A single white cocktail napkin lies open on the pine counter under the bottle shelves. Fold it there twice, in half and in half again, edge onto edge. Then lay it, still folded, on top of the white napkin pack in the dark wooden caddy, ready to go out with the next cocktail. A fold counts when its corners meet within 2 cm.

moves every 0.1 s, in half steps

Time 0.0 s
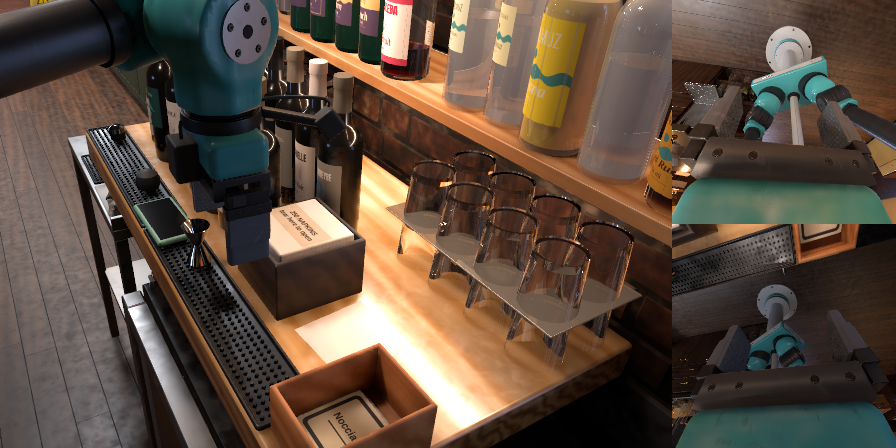C532 R476579374501600501547500412094 L369569414500600500546499411094

hold
R505506506
R514516515500498500500
R528532529500496500500
R542548544500494500500
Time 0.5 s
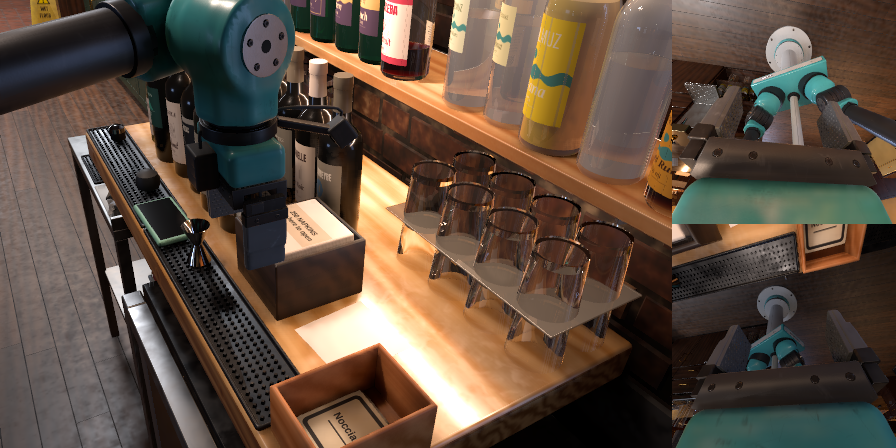C532 R481584378501600501549500413094 L369569414500600500547499411094

R551560556500494500500
R554566561500494500500
R559570562500494500500
R559572562500492500500
R555574559500492500500
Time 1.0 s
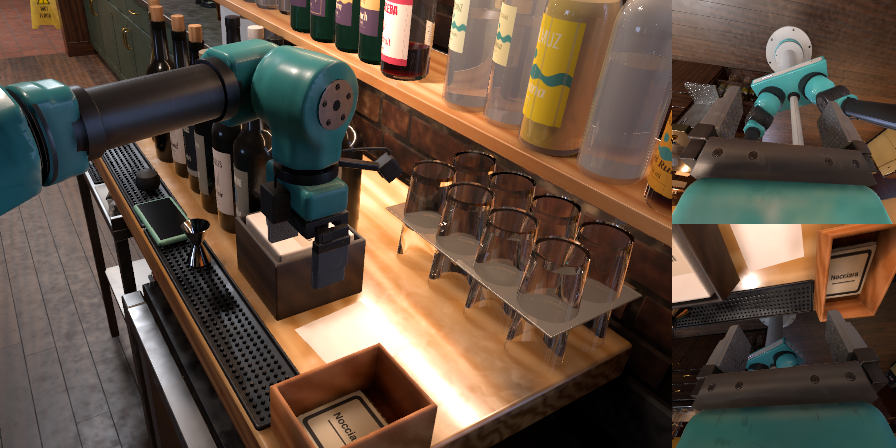C532 R496602395500600500554500416094 L369569414501600500546500411094

R555578557500494500500
R551582551500496500500
R546586545500496500500
R538590536
R531590526
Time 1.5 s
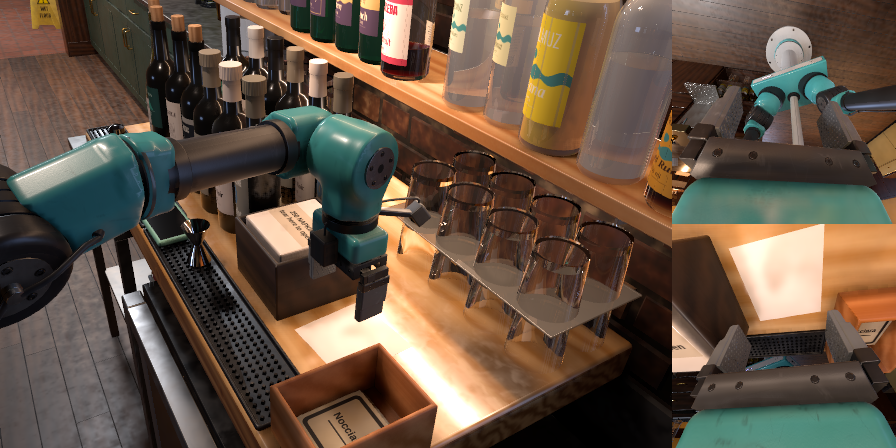C532 R508626407499600500557501418094 L369569414500600500546500411094

R521574516
R514550508
R508526503
R503512502
hold
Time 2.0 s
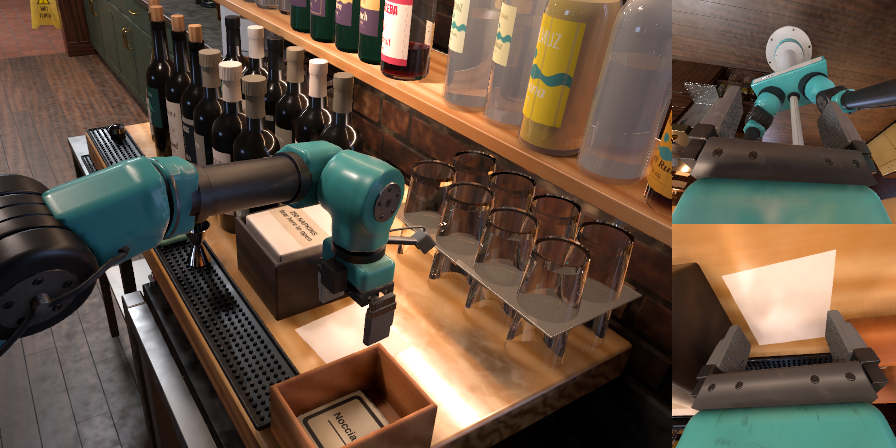C532 R511636409500600500557500418094 L369569414500600500547499411094

hold
R500502500
R503516500
R506534499500498500500
R504538501
R502534501
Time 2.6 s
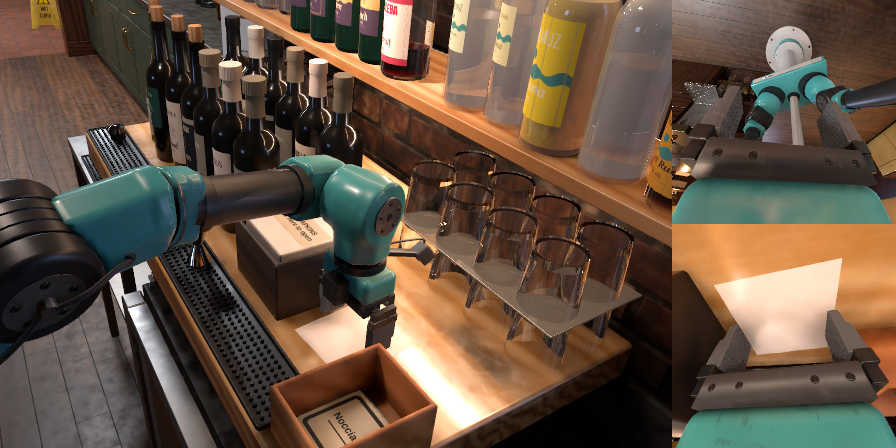C532 R512642409500600500558500418094 L369569414500600500547499411094

R500526500
R501520498
hold
R500512500
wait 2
R498508499499500502492
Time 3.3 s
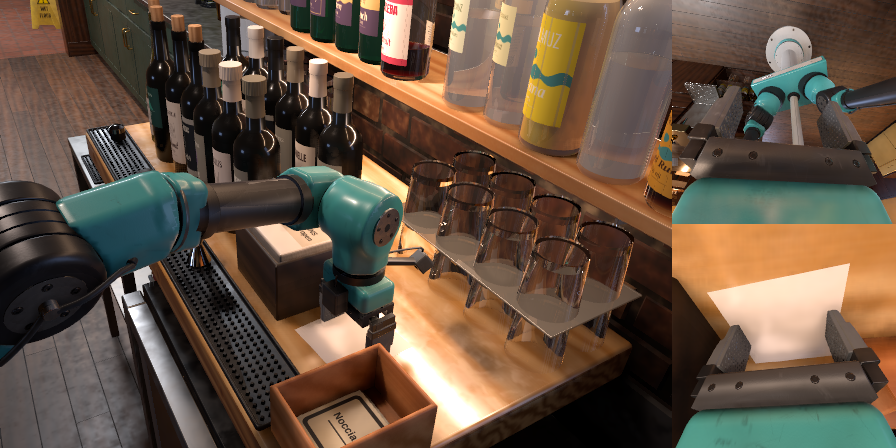C532 R512645409500600500558500418094 L369569414500600500546499411094

R498506496499500502490
R500506497500500500490
R502504501500500500490
R502504501499500502490
R500502500
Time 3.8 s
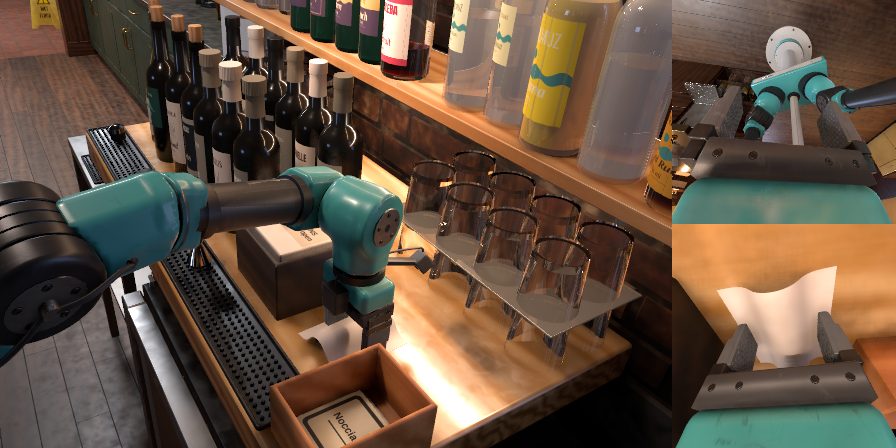C532 R512645409500600500558500418074 L369569414500600500547499411094

R500500500
R500498500500500500494
R500494500
R500492500500500500490
R500494500
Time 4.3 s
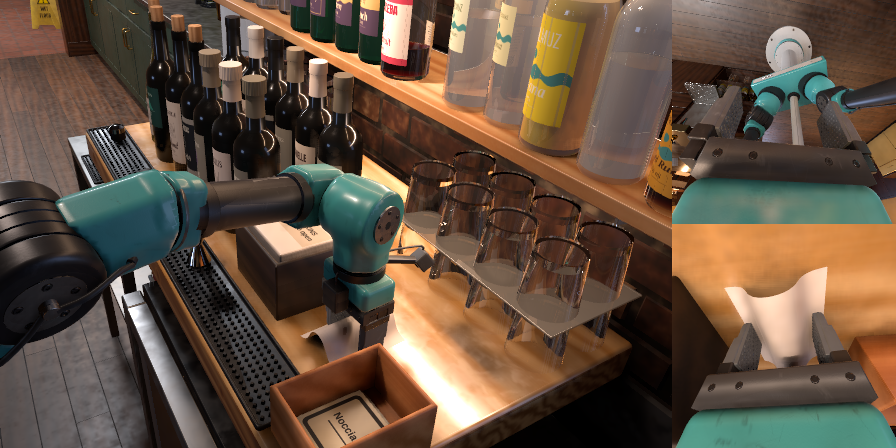C532 R512644409500600500558500418064 L369569414500600500547499411094

R500494500500500500490
R500494500500500500490
R500496500500500500490
R500496500500500500490
R500496500500500500490
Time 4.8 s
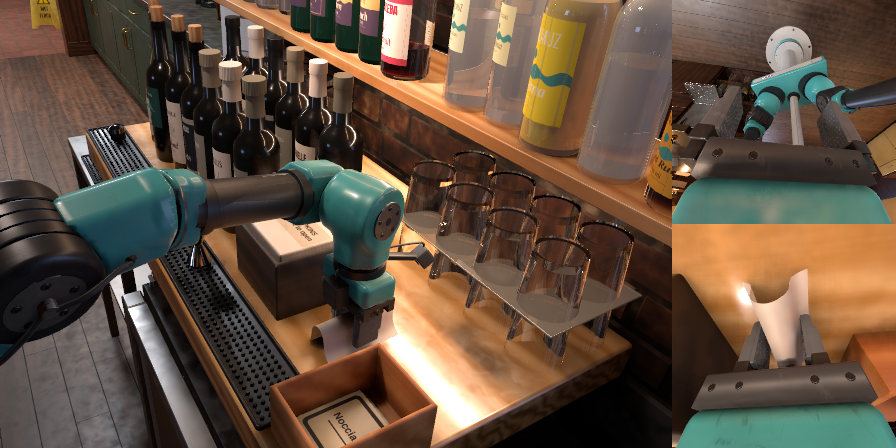C532 R512642409500600500558500418038 L369569414500600500547499411094

R500498500500500500490
R500498500500500500490
R500496500500500500490
R500496500500500500490
R500498500500500500491
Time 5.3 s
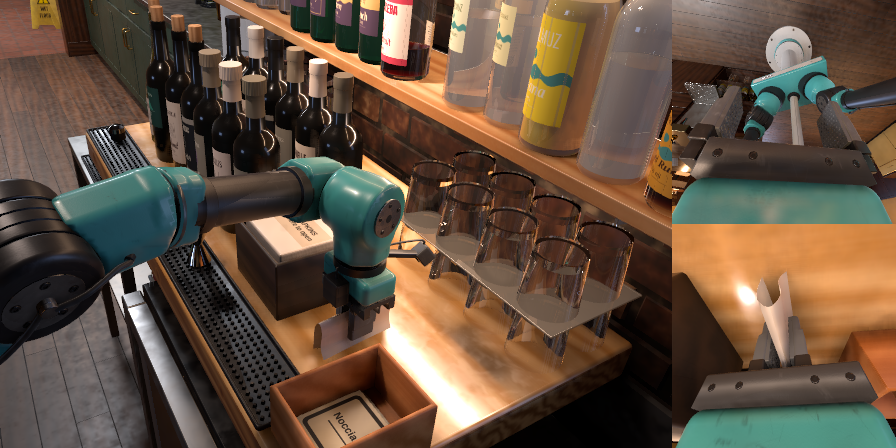C532 R512641409500600500558500418010 L369569414500600500547499411094

R500498500500500500495
R500498500500500500495
hold
hold
R493500510
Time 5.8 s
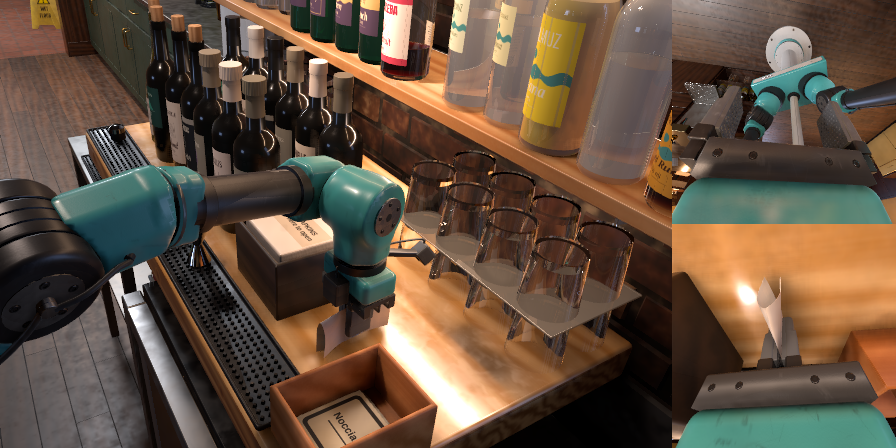C532 R512641409500600500558500418002 L369569414500600500547499411094

R490498517500500500540
R492498514500500500540
R496500505500500500540
R500500500500500500533
hold
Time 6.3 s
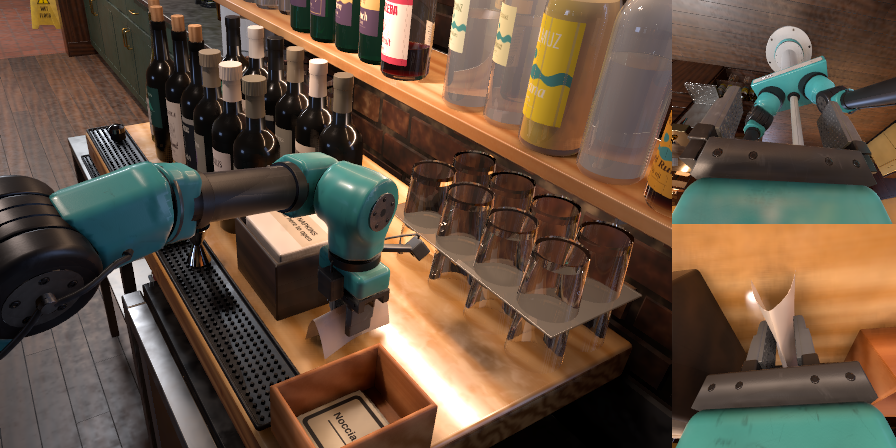C532 R511641411500600500558500418029 L369569414500600500546499411094

hold
hold
hold
R500498500500500500510
R505484504
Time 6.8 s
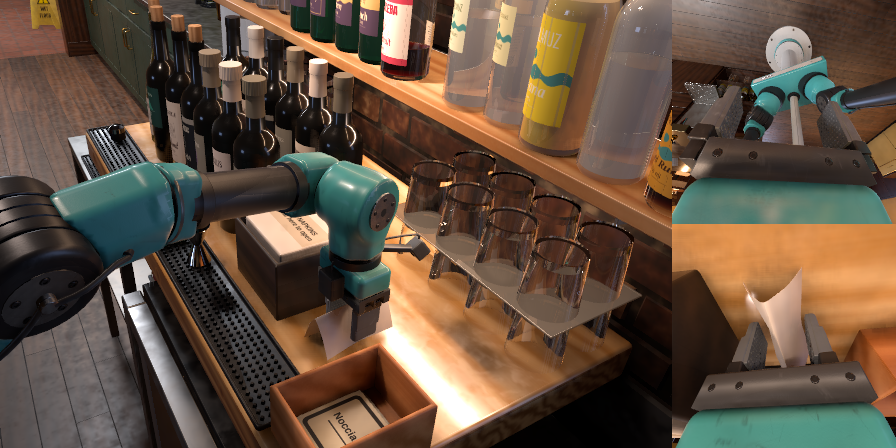C532 R511641411500600500558500418053 L369569414500600500547499411094

R511472508
R524474518
R535484524500500500496
R532494524
R524498515
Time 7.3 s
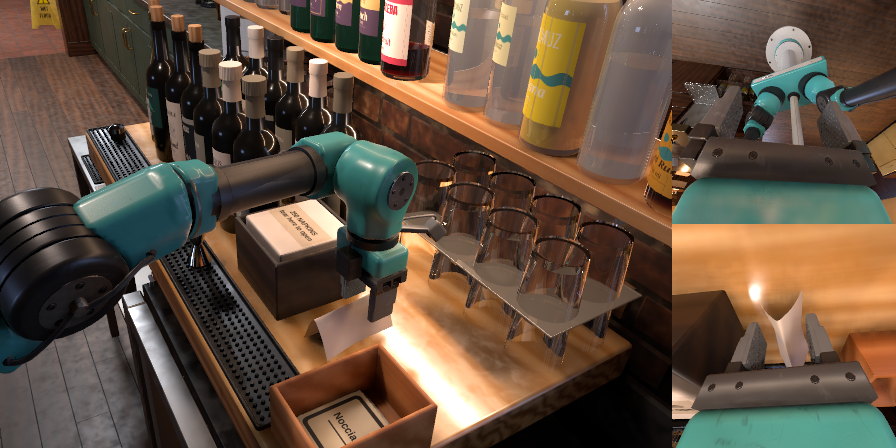C532 R517635416500600500558500418050 L369569414500600500547500411094

R513502510
hold
hold
R500500500500500500460
R500500500500500500460
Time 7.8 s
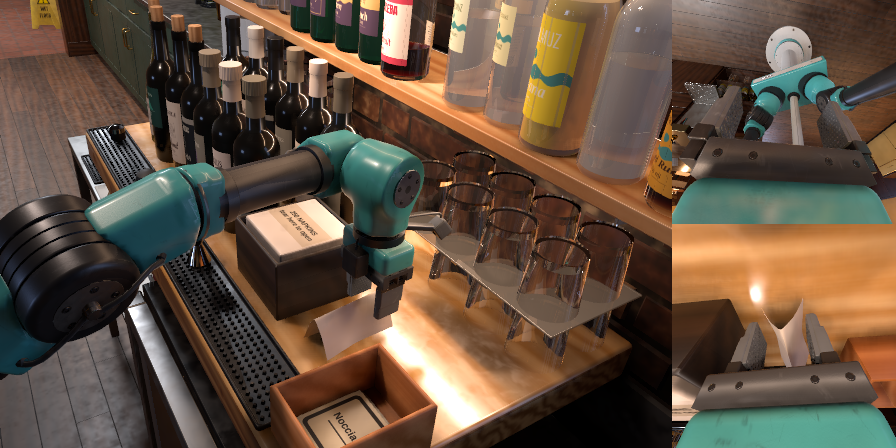C532 R518635417500600500558500418047 L369569414500600500546499411094

R500500500500500500460
R500500500500500500462
hold
hold
hold
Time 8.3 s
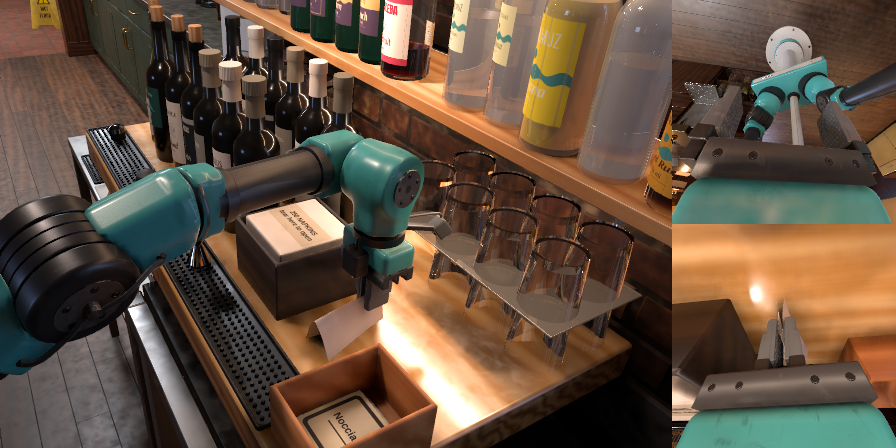C532 R518635417500600500558500418007 L369569414500600500547499411094

hold
R500500500500500500538
hold
hold
hold
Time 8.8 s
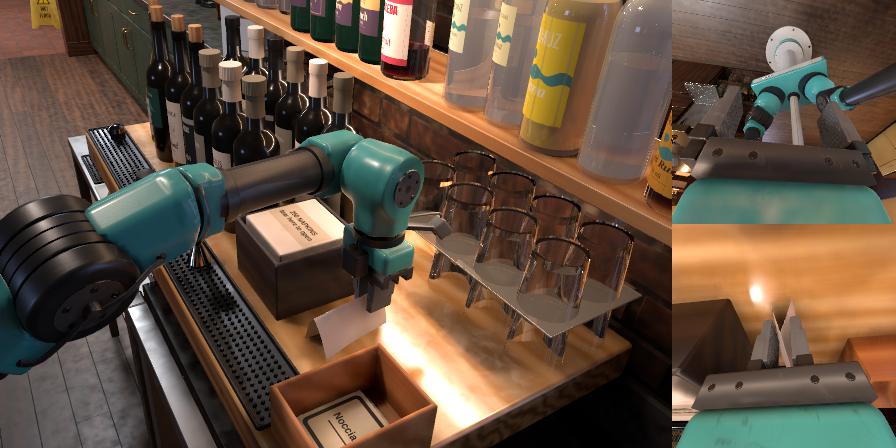C532 R518635417500600500558500418017 L369569414500600500547499411094

hold
hold
R498500499500500500514
R489498492
R476498482
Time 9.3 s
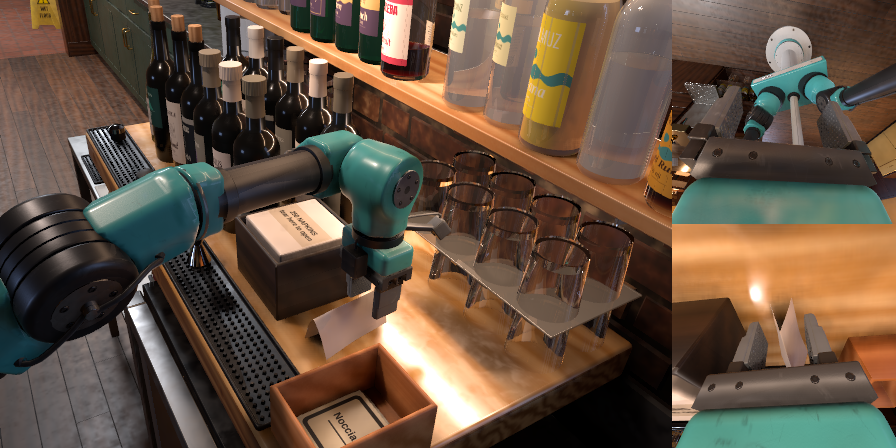C532 R518635417500600500558500418047 L369569414500600500547499411094

R454498468
R438500456
R437498455
R449500464
R473500482
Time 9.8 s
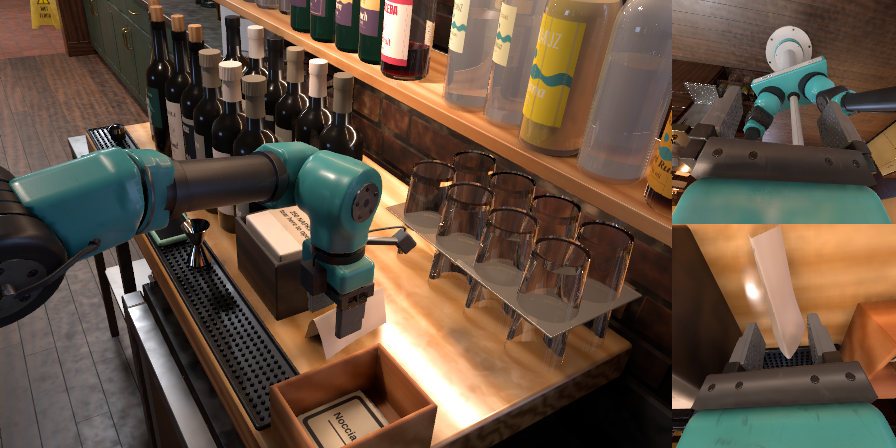C532 R504635407500600500558500418054 L369569414500600500547499411094

hold
hold
R500500500500500500460
R500500500500500500460
R500500500500500500460
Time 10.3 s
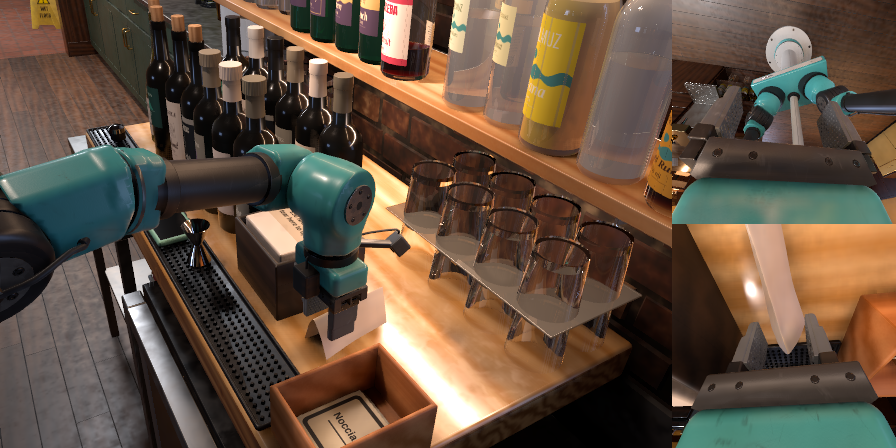C532 R502635406500600500558500418044 L369569414500600500546499411094

R500500500500500500460
R500500500500500500465
hold
hold
hold
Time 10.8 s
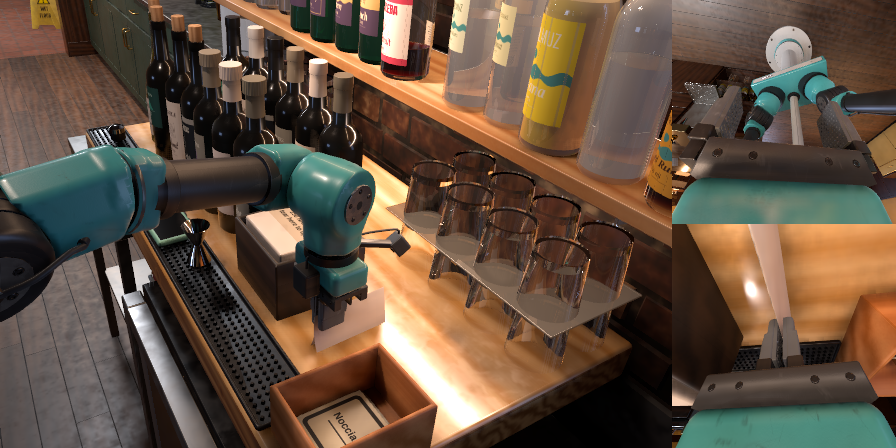C532 R503635406500600500558500418004 L369569414500600500547499411094

hold
hold
R500500500500500500530
hold
hold
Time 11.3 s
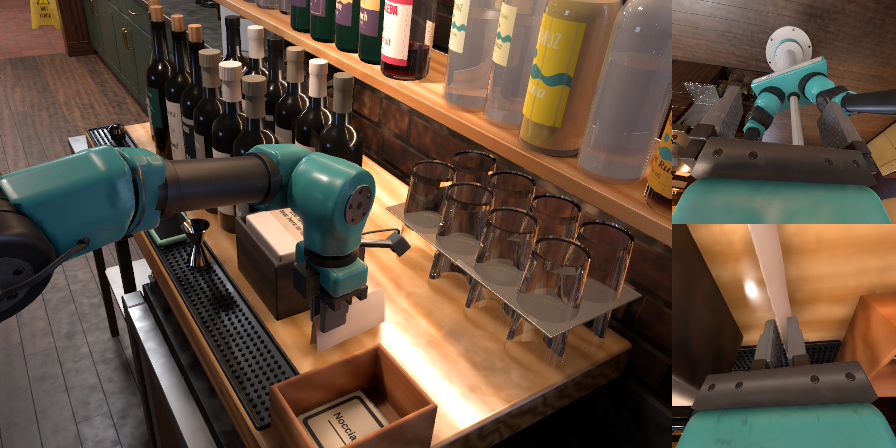C532 R503635406500600500558500418016 L369569414500600500547499411094

hold
hold
hold
R503500502
R517496510
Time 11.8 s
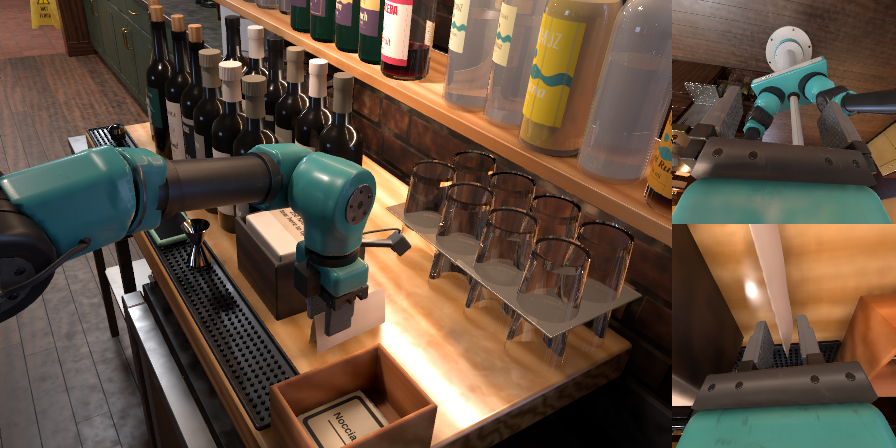C532 R503635406500600500558500418032 L369569414500600500547499411094

R531492518500500500504
R538492516
R541492506
R536496489
R528498476
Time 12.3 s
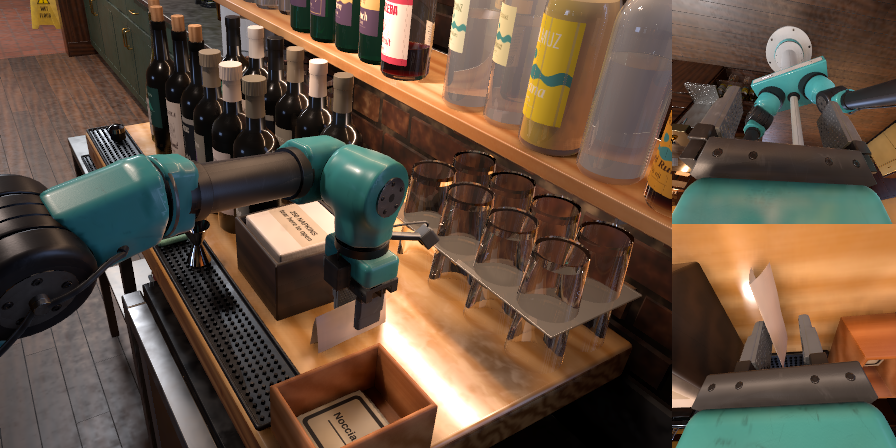C532 R513633407500600500558500418036 L369569414500600500546500411094

R524498471500500500500
R523500472
R522500471
R519500474
R512500484
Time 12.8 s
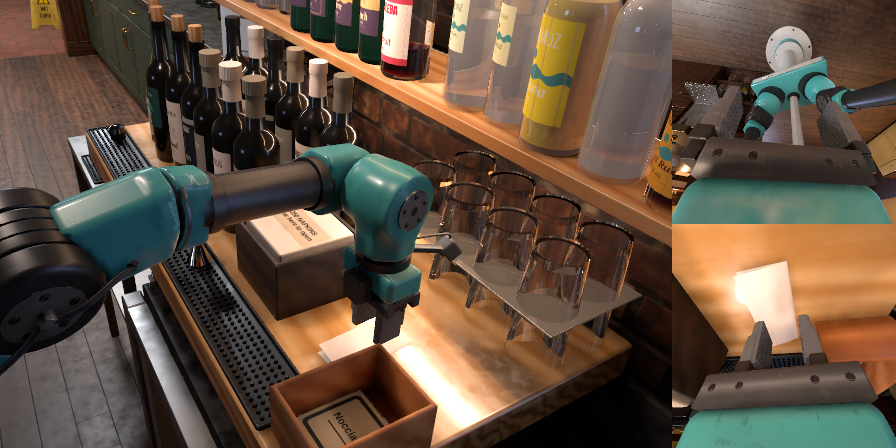C532 R519633400500600500558500418036 L369569414500600500547499411094

R505500494
hold
hold
hold
R500500503500488500504
R500500503500474500513
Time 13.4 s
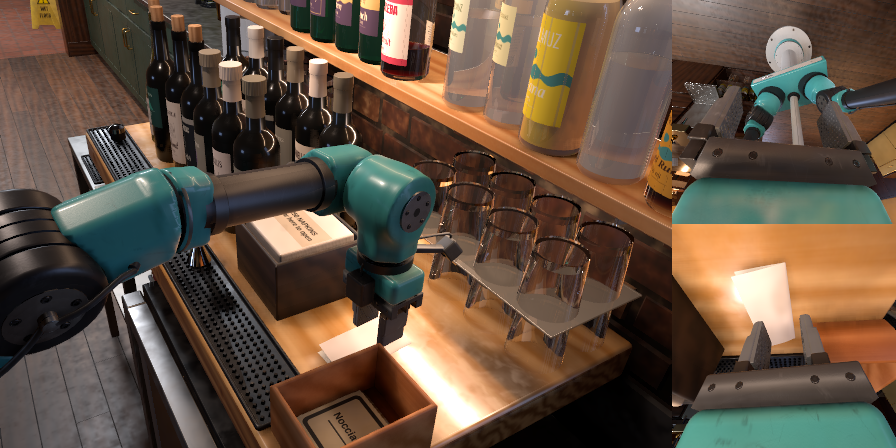C532 R519633400500600500563500422043 L369569414500600500547499411094

R502500504499458502500
R501500506497444500512
R500500507497432500500
R501498506497428500512
R502500507499424502500
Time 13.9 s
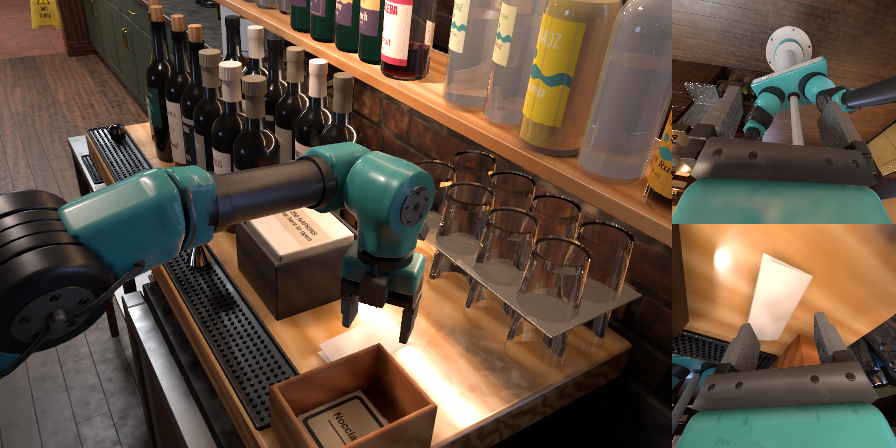C532 R519633401500600498595499470069 L369569414500600500547499411094

R501498506499426502512
R501498506497424500500
R502500507497424500511
R502500507497428500500
R501500506500434500504
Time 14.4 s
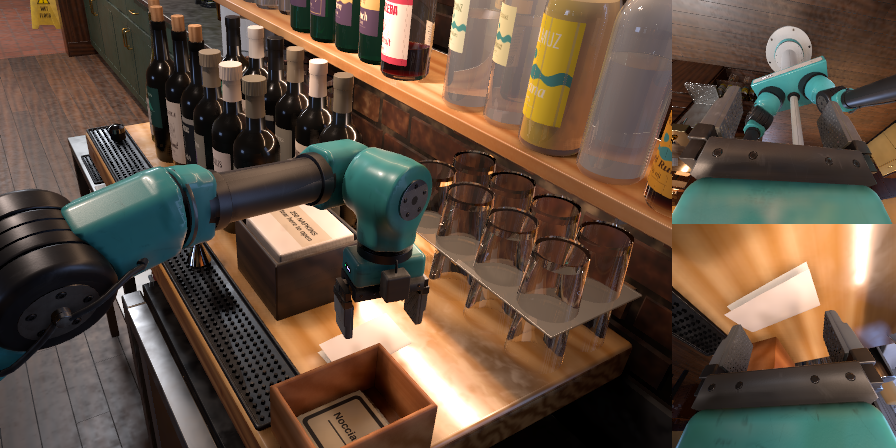C532 R520633403502600496592500538092 L369569414500600500547499411094

R501500506500450500500
R500500503500468500500
R500500503500482500500
R500498500500488500500
hold
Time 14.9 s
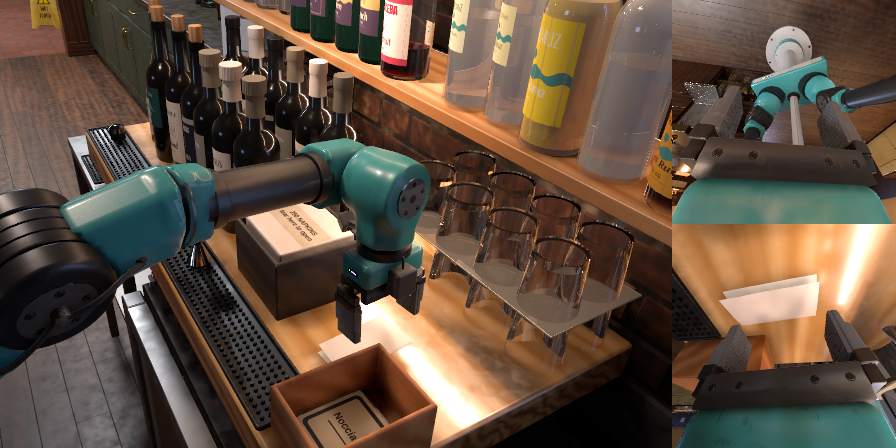C532 R520633404503600496580500560092 L369569414500600500547499411094

R500500500
hold
hold
R494514498
R488528496
R485538496
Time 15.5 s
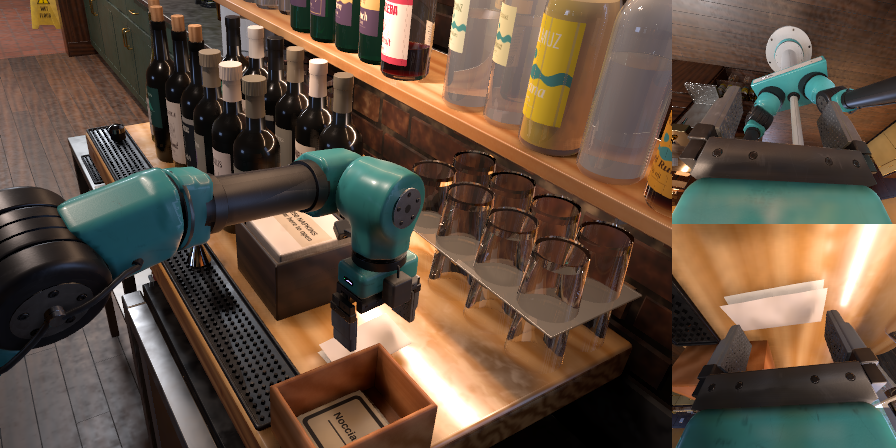C532 R518636403503600496580500560092 L369569414500600500547499411094

R485540496
R490534497
R497526498
R500520500
R500516500
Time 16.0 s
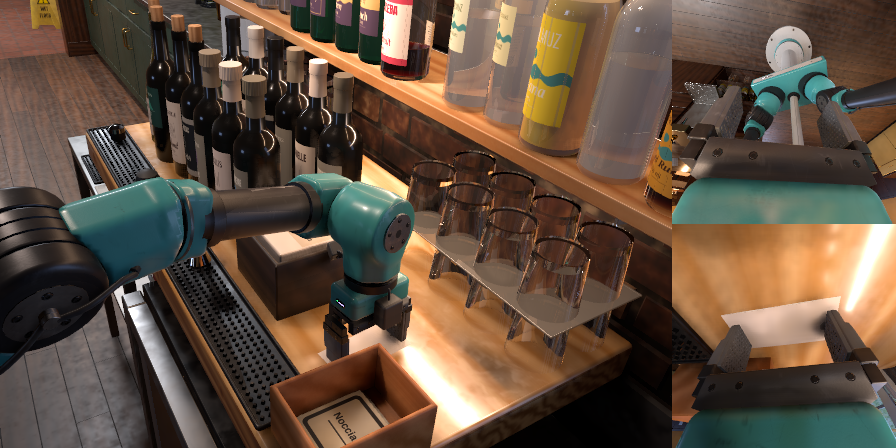C532 R516644403503600496580499559092 L369569414500600500547499411094

R500510500
hold
hold
R500508500497500500500
R500508500497500500494
R501508498
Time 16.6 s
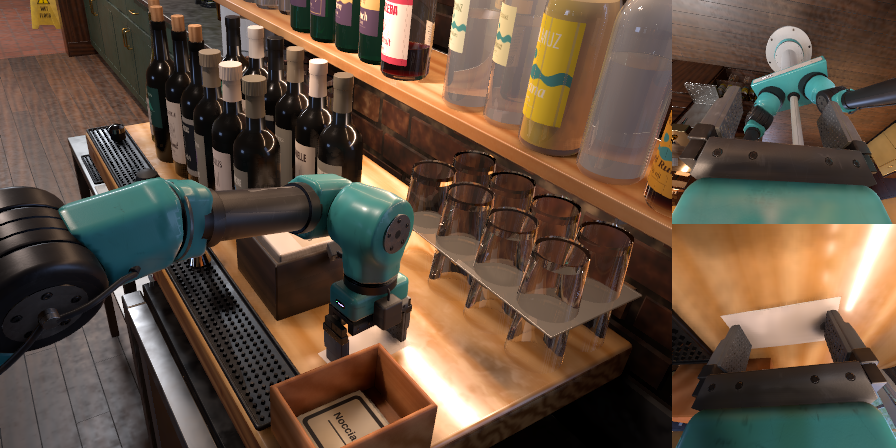C532 R516644403504600497580499559092 L369569414500600500547499411094

R501508498500500500490
R501508498500500500490
R500506500497500500490
hold
R500504500500500500490
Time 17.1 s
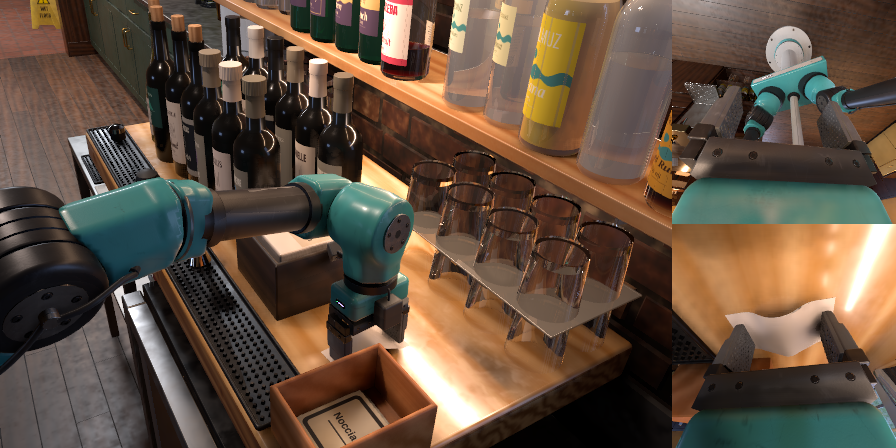C532 R516644403504600496580499559083 L369569414500600500546499411094

R500500500500500500500
R500498500500500500490
R500494500
R500492500498500499490
R500492500498500499490
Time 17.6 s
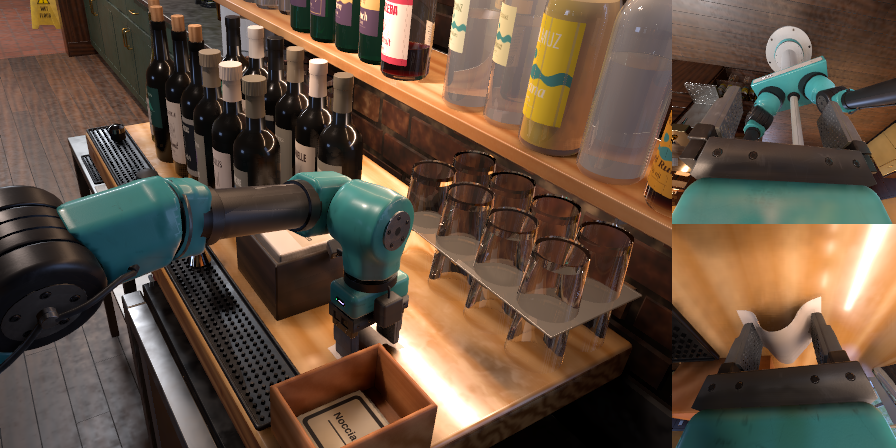C532 R516643403504600496580499560060 L369569414500600500547499411094

R500494500500500500490
R500494500500500500490
R500496500500500500490
R500496500500500500490
R500496500500500500490
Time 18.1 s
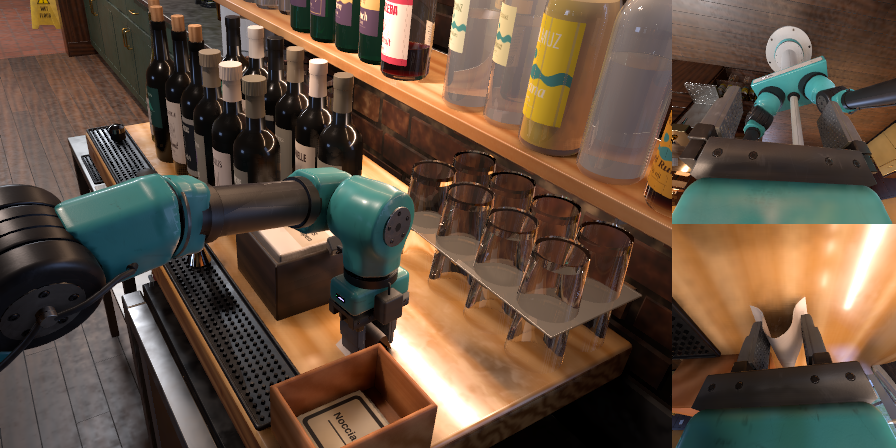C532 R516642403504600496580499559036 L369569414500600500547499411094

R500496500500500500490
R500498500500500500490
R500498500500500500490
R500498500500500500490
R500496500500500500490
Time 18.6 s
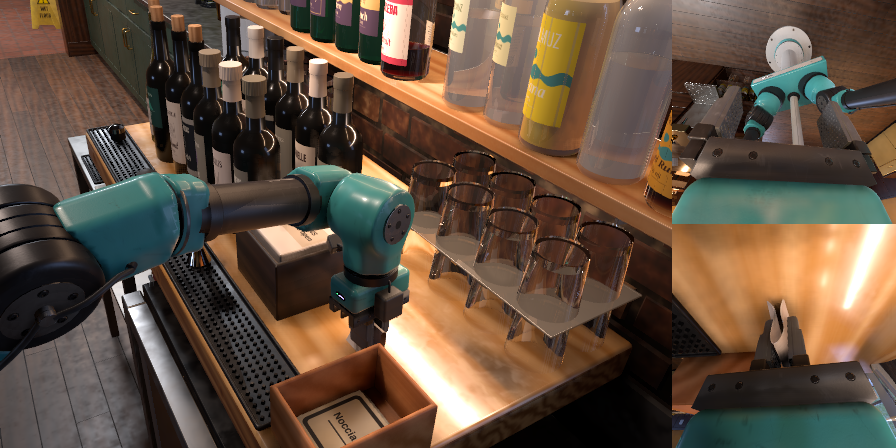C532 R516641403504600496580499559012 L369569414500600500547499411094

R500496500499500502494
R500498500500500500495
R500502500500500500500
hold
hold
hold
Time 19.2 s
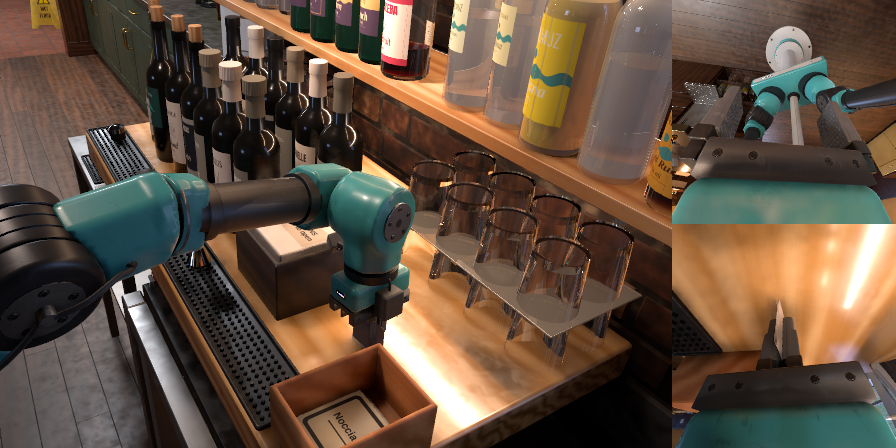C532 R516641403504600496580499559003 L369569414500600500547499411094

R494500511
R487498520
R485496524
R488496519500500500529
R494500511
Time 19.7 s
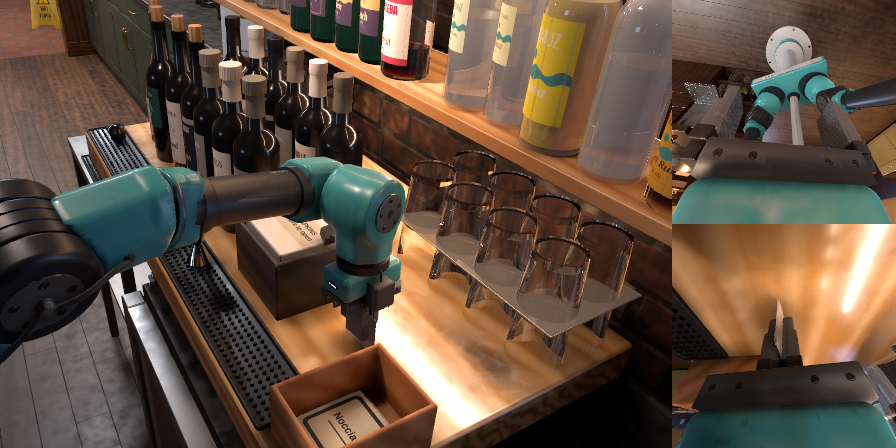C532 R514640407504600496580500559005 L369569414500600500547500411094

hold
hold
hold
hold
R500496500500500500505
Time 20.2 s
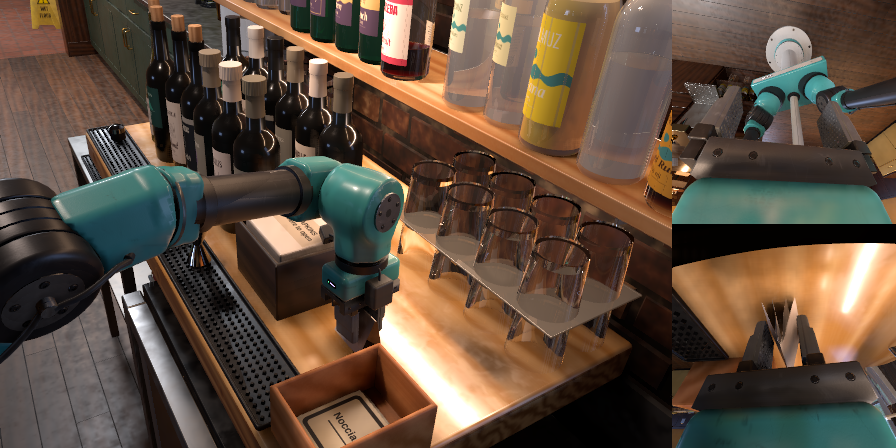C532 R514640408504600496580500559032 L369569414500600500547499411094

R494478501
R488464499
R477468490
R469480482
R466490475
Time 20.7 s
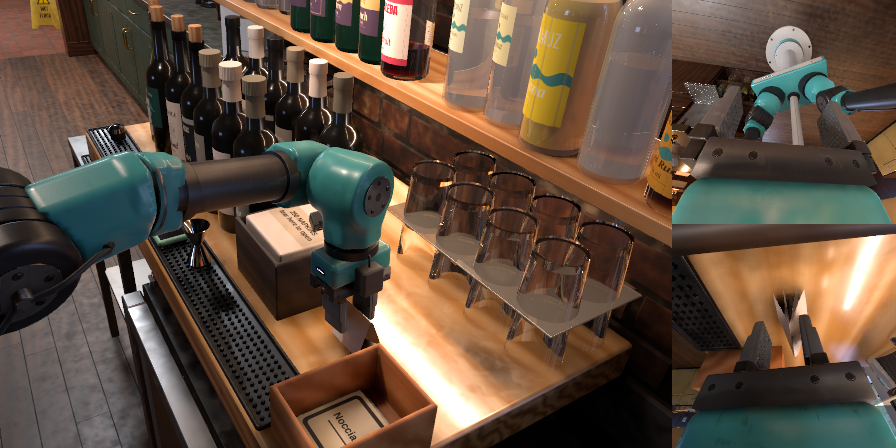C532 R509634406504600496580499559037 L369569414500600500546499411094

R468498476
R468498476
R470498477
R481498486
hold
